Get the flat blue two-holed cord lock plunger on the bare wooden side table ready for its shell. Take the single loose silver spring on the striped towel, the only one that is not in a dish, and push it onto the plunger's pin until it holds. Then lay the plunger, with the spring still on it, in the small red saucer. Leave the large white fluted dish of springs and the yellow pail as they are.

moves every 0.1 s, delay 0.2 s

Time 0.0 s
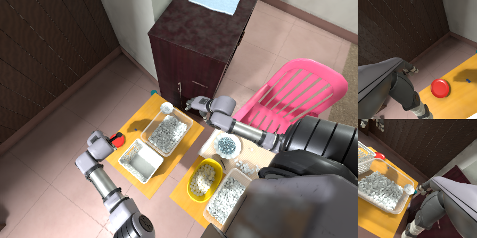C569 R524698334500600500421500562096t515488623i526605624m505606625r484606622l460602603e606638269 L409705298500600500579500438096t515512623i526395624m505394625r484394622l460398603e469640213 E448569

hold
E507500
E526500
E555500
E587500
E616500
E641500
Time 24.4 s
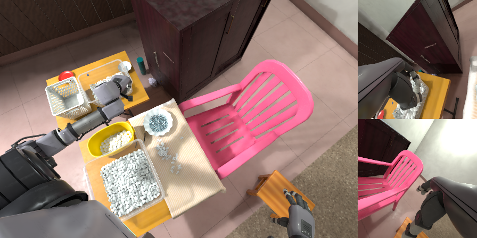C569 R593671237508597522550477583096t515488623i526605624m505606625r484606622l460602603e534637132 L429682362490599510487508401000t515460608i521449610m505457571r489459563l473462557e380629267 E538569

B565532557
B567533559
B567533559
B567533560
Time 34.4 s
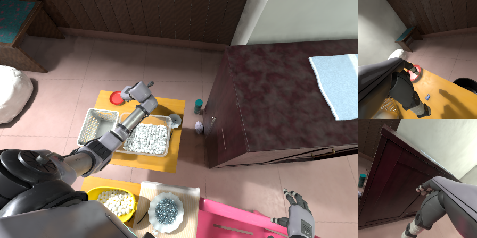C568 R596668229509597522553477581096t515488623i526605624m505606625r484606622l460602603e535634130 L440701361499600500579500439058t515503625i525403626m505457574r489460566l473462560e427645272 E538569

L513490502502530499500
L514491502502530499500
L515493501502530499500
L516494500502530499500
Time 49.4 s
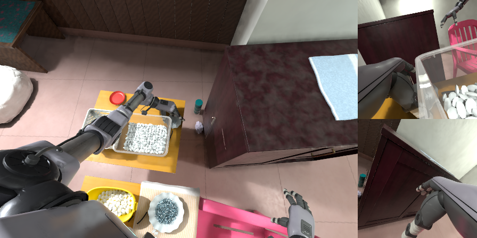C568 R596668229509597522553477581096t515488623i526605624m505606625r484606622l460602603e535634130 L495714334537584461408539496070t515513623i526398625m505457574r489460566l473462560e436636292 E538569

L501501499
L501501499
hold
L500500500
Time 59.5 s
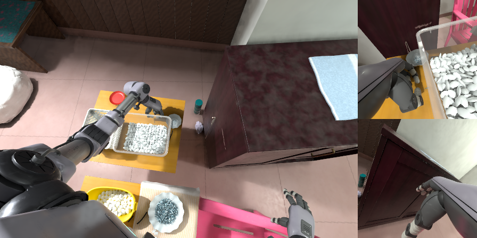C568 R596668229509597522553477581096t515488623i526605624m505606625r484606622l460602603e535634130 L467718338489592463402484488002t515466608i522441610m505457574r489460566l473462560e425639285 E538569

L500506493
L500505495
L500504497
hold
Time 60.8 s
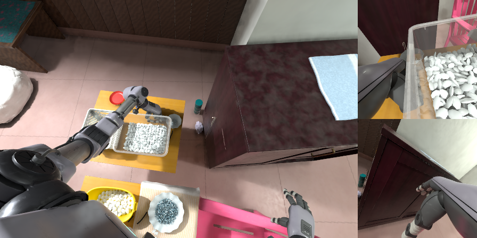C568 R596668229509597522553477581096t515488623i526605624m505606625r484606622l460602603e535634130 L466722333493591459402487488002t515466608i522441610m505457574r489460566l473462560e425640285 E538569

hold
hold
hold
hold
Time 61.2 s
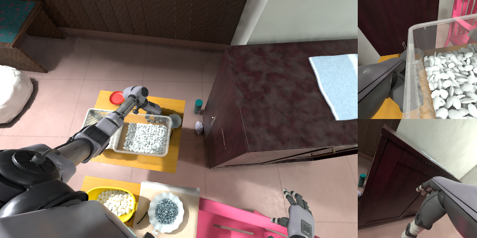C568 R596668229509597522553477581096t515488623i526605624m505606625r484606622l460602603e535634130 L466723333493591459402487488002t515466608i522441610m505457574r489460566l473462560e425640285 E538569

hold
hold
hold
L500499500
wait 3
L500501500
L500502500
hold
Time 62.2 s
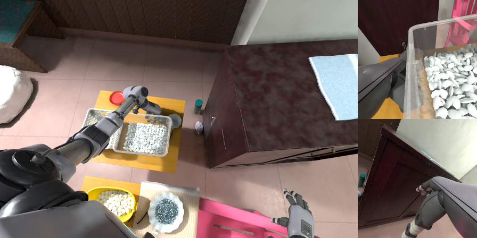C568 R596668229509597522553477581096t515488623i526605624m505606625r484606622l460602603e535634130 L466722333493591459402487488002t515466608i522441610m505457574r489460566l473462560e425640284 E538569

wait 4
L500501500
L500502500
hold
hold
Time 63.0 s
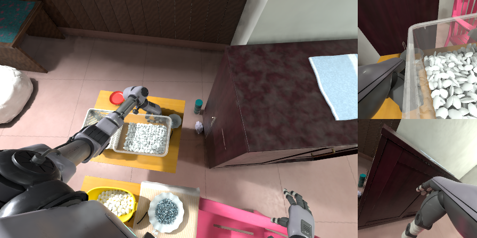C568 R596668229509597522553477581096t515488623i526605624m505606625r484606622l460602603e535634130 L466723333493591459402487488002t515466608i522441610m505457574r489460566l473462560e425639285 E538569

hold
hold
L500501500
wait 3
Lt500497500i500503500
L499500500t500495500i500504500
Li500504500
Lt500496500i500505500
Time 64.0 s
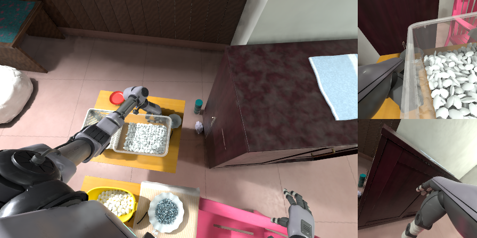C568 R596668229509597522553477581096t515488623i526605624m505606625r484606622l460602603e535634130 L466723333494591459402487488001t515466608i522442609m505457574r489460566l473462560e426639285 E538569

Lt500497500i500505500
Lt500497500
Lt500497500
Lt500500499l500500499
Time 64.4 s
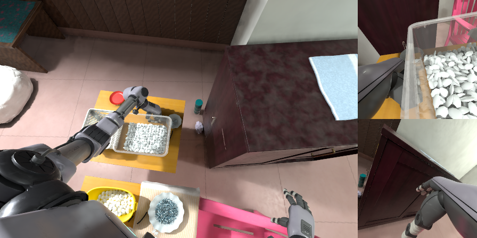C568 R596668229509597522553477581096t515488623i526605624m505606625r484606622l460602603e535634130 L466723333493591459402487488000t516461608i521448609m505457574r489460566l473462560e425639285 E538569

Lt500500499i500502499m500500498r500500498l500500498
Lt500499499m500500497r500500497
Li500502499l500500498
Lm500500498
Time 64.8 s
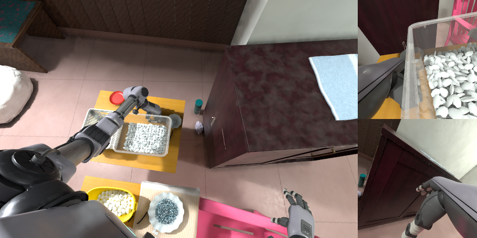C568 R596668229509597522553477581096t515488623i526605624m505606625r484606622l460602603e535634130 L466723333493591459402487487000t516461608i521449610m505457574r489460566l473462559e425639285 E538569

Lr500499499
L500500501m500500499
L500500502
L501500505
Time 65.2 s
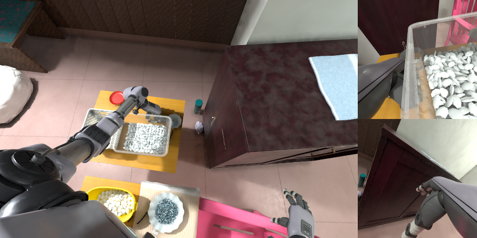C568 R596668229509597522553477581096t515488623i526605624m505606625r484606622l460602603e535634130 L466723333493591459402487488000t516461608i521449610m505457571r489459563l473462557e425639285 E538569

L501499507
L501499509502500500500
L501499510505498501500
L500499510509497503500
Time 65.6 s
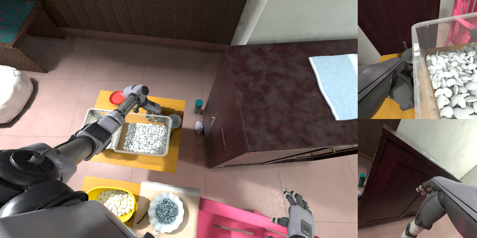C568 R596668229509597522553477581096t515488623i526605624m505606625r484606622l460602603e535634130 L467723336493591459402487487000t515461608i521449610m505457570r489459563l473462557e427639287 E538569

L500500510511496504500
L500500509512495503500
L500500510513495503500
L499500510512496503500l500499499
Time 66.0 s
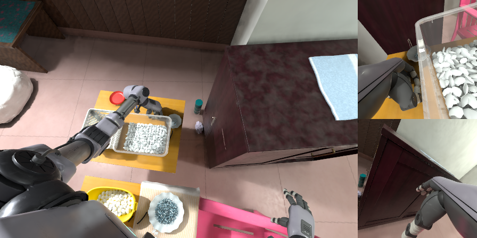C568 R596668229509597522553477581096t515488623i526605624m505606625r484606622l460602603e535634130 L467723340492595470403485481000t515461608i521449610m505457570r489459563l473462557e425640284 E538569

L498500510512496503500
L498500510512495503500
L498500509512496503500
L499500507510497502500
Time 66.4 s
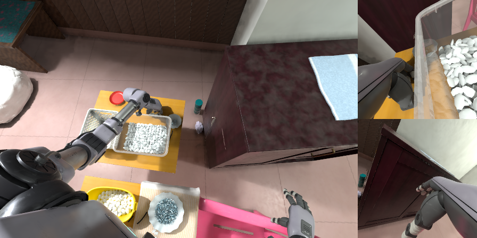C568 R596668229509597522553477581096t515488623i526605624m505606625r484606622l460602603e535634130 L466723345489598486405485472000t515461608i521450610m505457570r489459563l473462556e422642278 E538569

L499500506507498501500
L499500504504498501500
hold
hold
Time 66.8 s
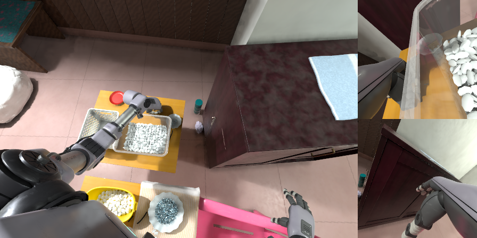C568 R596668229509597522553477581096t515488623i526605624m505606625r484606622l460602603e535634130 L465723349487599498407487467000t515461608i521450610m505457570r489459563l473461556e421643274 E538569

hold
L500499500i500501499
L500497500500501500500t500502500i500497500m500500501r500501501l500501502
L500496497499502500500t500504500i501493500m500500503r500501503l500501503
L501496495498503500500t500505500i501492500m500500504r500501503
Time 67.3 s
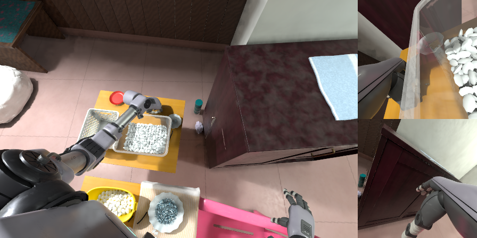C568 R596668229509597522553477581096t515488623i526605624m505606625r484606622l460602603e535634130 L465723349486599498407487466000t515461608i521449609m505457570r489459563l473461556e421643273 E538569

L501497493497504500500
L501498492496505500500
L501499492496505500500
L501501493497505500500
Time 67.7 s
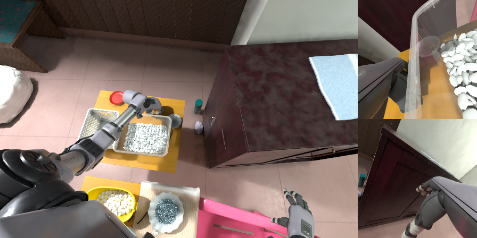C568 R596668229509597522553477581096t515488623i526605624m505606625r484606622l460602603e535634130 L466721346486599496405486471001t515465608i522441609m505457574r489460566l473462559e420643273 E538569

L501503495498504500500
L501504496498503500500
L501504498
L500503499
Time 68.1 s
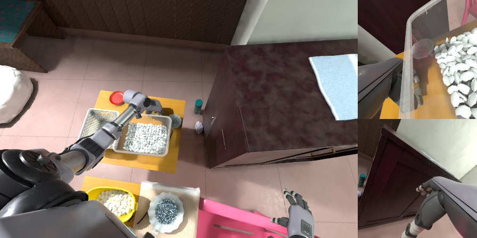C568 R596668229509597522553477581096t515488623i526605624m505606625r484606622l460602603e535634130 L466722344486599493404484478002t515466608i522441609m505457574r489460566l473462559e420643274 E538569

hold
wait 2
L500501500
L500502500
hold
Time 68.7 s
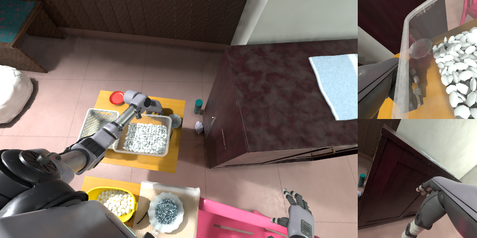C568 R596668229509597522553477581096t515488623i526605624m505606625r484606622l460602603e535634130 L466723343486599493404484478002t515466608i522441609m505457574r489460566l473462559e421643274 E538569

L500501500
hold
Li500499501
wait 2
Lt500495500i500502501
Li500504501
hold
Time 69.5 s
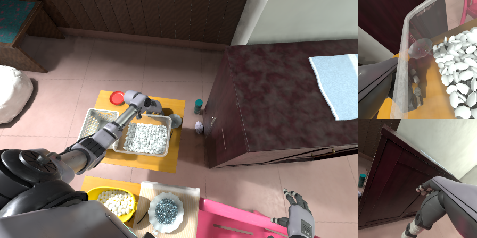C568 R596668229509597522553477581096t515488623i526605624m505606625r484606622l460602603e535634130 L466723343486599493404484478002t515466608i522442609m505457574r489460566l473462559e421643274 E538569

Lt500497500i499504500
Lt500497500i500505500
Lt500497500
L500500500t500499500i500501500
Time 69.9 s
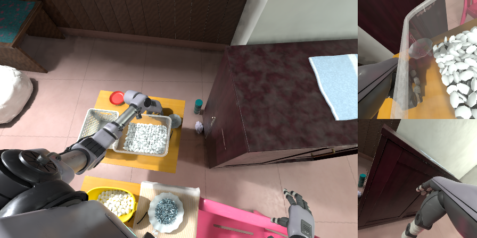C568 R596668229509597522553477581096t515488623i526605624m505606625r484606622l460602603e535634130 L466723343486599493404484478000t515461608i521447609m505457574r489460566l473462559e421643274 E538569

Lt501499499m500500499r500500499
Lm500500497r500499498l500500499
Lt501498499i500502499l500500498
Lt500498499m500500497r500500498
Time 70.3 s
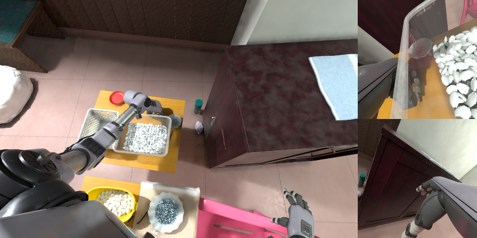C568 R596668229509597522553477581096t515488623i526605624m505606625r484606622l460602603e535634130 L466723343486599493404484478000t515460609i521448609m505457574r489460565l473462559e421643274 E538569

hold
Lr500500499
Ll500499499
hold
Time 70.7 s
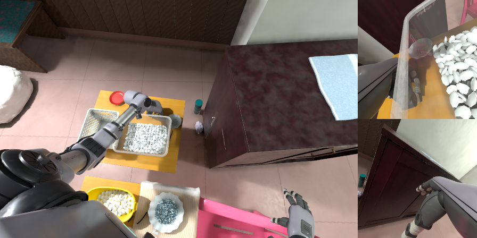C568 R596668229509597522553477581096t515488623i526605624m505606625r484606622l460602603e535634130 L466723343486599493404484478000t515460608i521448609m505457571r489460563l473462557e421643274 E538569

L500499500
L500498501
L500497504
L501496508500499500500
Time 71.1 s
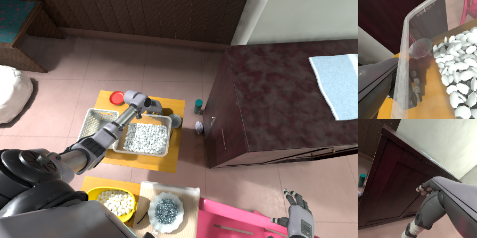C568 R596668229509597522553477581096t515488623i526605624m505606625r484606622l460602603e535634130 L466723343486599493404484478000t515460608i521448609m505457570r489459563l473461556e421643274 E538569

L499497512500495500500
L497497514500488500500
L494498514501483501500
L492499513501481501500
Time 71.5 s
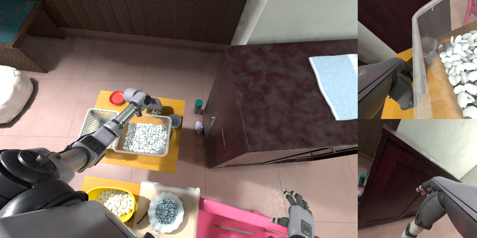C568 R596668229509597522553477581096t515488623i526605624m505606625r484606622l460602603e535634130 L466722347486599492405484474000t515460608i521448610m505457570r489459563l473461556e422642276 E538569

L491500512501481501500
L490500511501481501500
L489500510502480501500
L488500508502481501500
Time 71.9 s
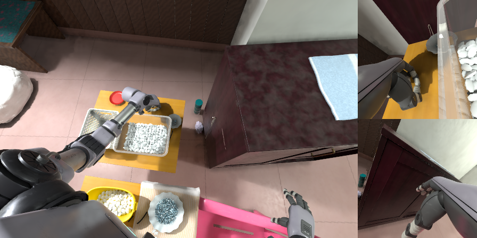C568 R596668229509597522553477581096t515488623i526605624m505606625r484606622l460602603e535634130 L463721352487599489415483449000t515460608i521448610m505457570r489459563l473461556e421642276 E538569

L488500506501481501500
L487500506501481501500
L488500506501481501500
L486500505501480501500
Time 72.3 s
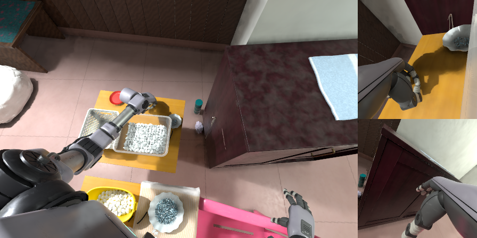C568 R596668229509597522553477581096t515488623i526605624m505606625r484606622l460602603e535634130 L458721355490599487433483428000t515460608i521448610m505457570r489459563l473461556e419642274 E538569

L486500504502480501500
L486500503502481501500
L486501502501480501500
L486501502501481501500
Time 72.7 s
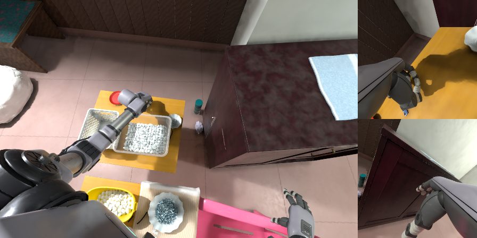C568 R596668229509597522553477581096t515488623i526605624m505606625r484606622l460602603e535634130 L452721358492599486456484412000t515460608i521448610m505457570r489459563l473461556e417643272 E538569

L486500502501481501500
L485499502501481501500
L484499501501480501500
L482500501501480501500
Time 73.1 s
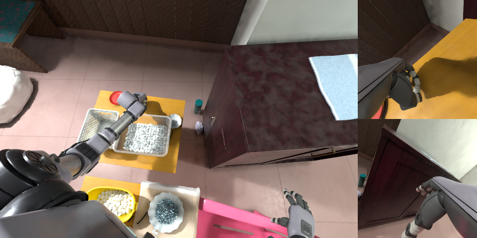C568 R596668229509597522553477581096t515488623i526605624m505606625r484606622l460602603e535634130 L446721358496599485482485403000t515460608i521448610m505457570r489459563l473461556e416643270 E538569

L480500501501483501500
L479500501501487501500
L480500501500491501500
L483501501500495501500
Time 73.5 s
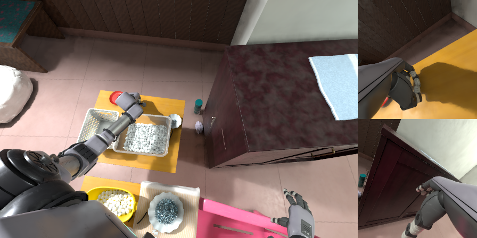C568 R596668229509597522553477581096t515488623i526605624m505606625r484606622l460602603e535634130 L439721359498599486507486401000t515460608i521448610m505457570r489459563l473461556e415643269 E538569

L487501501500497501500
L491503500
L495503500500499500500
L498503500
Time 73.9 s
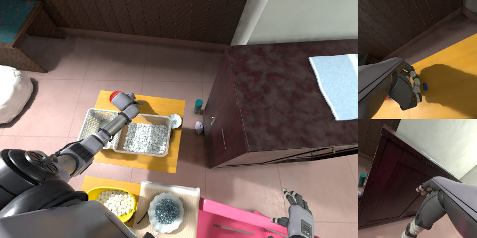C568 R596668229509597522553477581096t515488623i526605624m505606625r484606622l460602603e535634130 L432721359498599486515486402000t515460608i521448610m505457570r489459563l473461556e412642269 E538569

L499502500
hold
hold
hold
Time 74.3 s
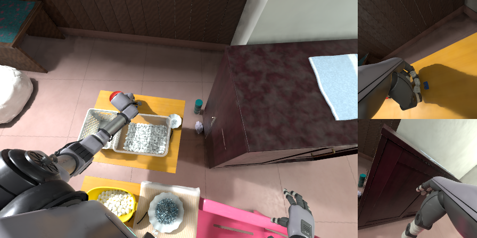C568 R596668229509597522553477581096t515488623i526605624m505606625r484606622l460602603e535634130 L431722359499599486516486402000t515460608i521448610m505457570r489459563l473461556e411642269 E538569

L500501500
L501502500
L501502500
hold
L500501500
hold
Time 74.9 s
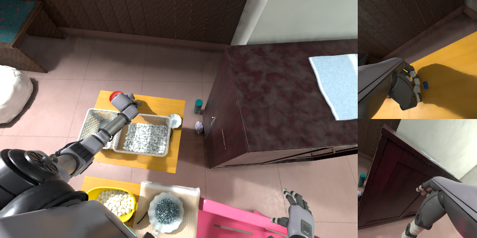C568 R596668229509597522553477581096t515488623i526605624m505606625r484606622l460602603e535634130 L432723359498599486516486402000t515460608i521448610m505457570r489459563l473461556e412642269 E538569

L500501500
hold
hold
L501501499
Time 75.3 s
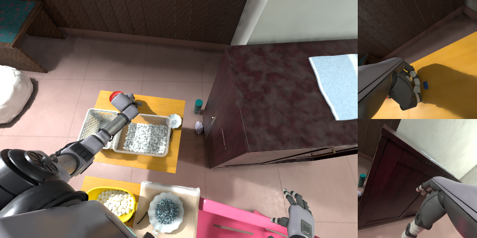C568 R596668229509597522553477581096t515488623i526605624m505606625r484606622l460602603e535634130 L432723359499599486515486402000t515460608i521449609m505457570r489459563l473461556e412642269 E538569

L502500499
L503500499
L503500499500501500500
L503500499
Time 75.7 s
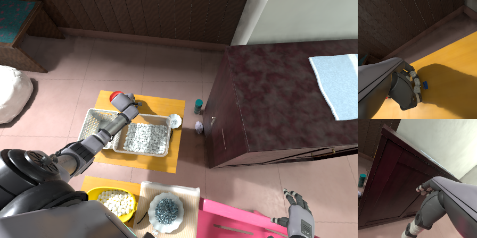C568 R596668229509597522553477581096t515488623i526605624m505606625r484606622l460602603e535634130 L432723359499599486516486402000t515461608i521449609m505457570r489459563l473461556e412642269 E538569

L503500499
hold
hold
hold
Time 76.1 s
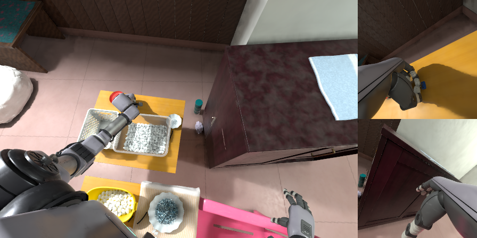C568 R596668229509597522553477581096t515488623i526605624m505606625r484606622l460602603e535634130 L433723359498599486515486402000t515460608i521449609m505457570r489459563l473461556e413642269 E538569

hold
Lt501499499
Lt500499500i500501500
Lt500501500i500499500
hold
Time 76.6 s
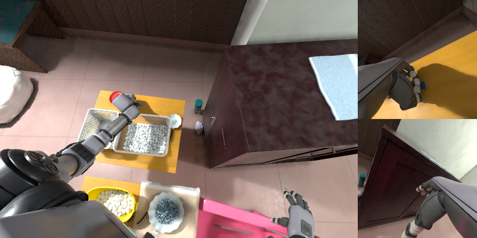C568 R596668229509597522553477581096t515488623i526605624m505606625r484606622l460602603e535634130 L433723359498599486515486402000t515461608i521449609m505457570r489459563l473461556e413642269 E538569

Lt500503500i500495500m500500501r500500501l500500501
Lt500503500i500495500m500500502r500500502l500501502
hold
Li500497501
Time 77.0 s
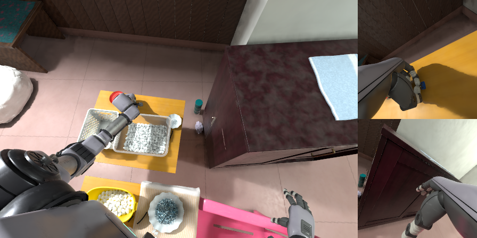C568 R596668229509597522553477581096t515488623i526605624m505606625r484606622l460602603e535634130 L433723359498599486515486402000t515462609i521447609m505457571r489459563l473461556e413642269 E538569

hold
Li500498501
hold
Li500498501
hold
L500500500t500502500i500496501
L500498500t501506500i501491501m500500501r500500501
L500495500500498500500t500509500i501487500l500500501
L500492500501490501500t500510501i501489500m500500502
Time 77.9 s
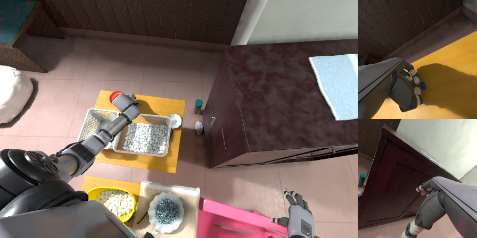C568 R596668229509597522553477581096t515488623i526605624m505606625r484606622l460602603e535634130 L433723359498599486515486402000t515465609i522443609m505457572r489459565l473462558e413642269 E538569

L500492499502482501500i501495500m500500501
L502496499502476501500t500503500i500501500
L502499499502472502500i500502500
L502500499502471502500
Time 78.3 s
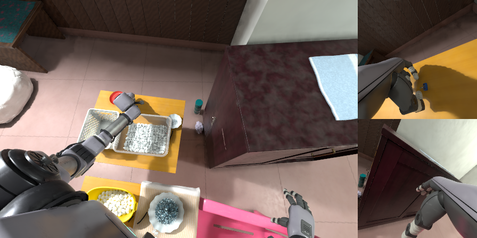C568 R596668229509597522553477581096t515488623i526605624m505606625r484606622l460602603e535634130 L433720359500599487528488405017t515475609i523430610m505457574r489459565l473462559e413643268 E538569

L501500499503470503500
L501501499503470503500
L501501498502471502500
L502502498502471502500
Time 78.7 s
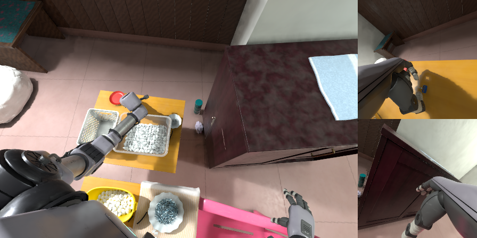C568 R596668229509597522553477581096t515488623i526605624m505606625r484606622l460602603e535634130 L434720358502600491564492423016t515476609i523432610m505457574r489459565l473462559e421644270 E538569

L501502499502470502500
L502502499502470502500
L502501499502470503500
L502500499502472503500
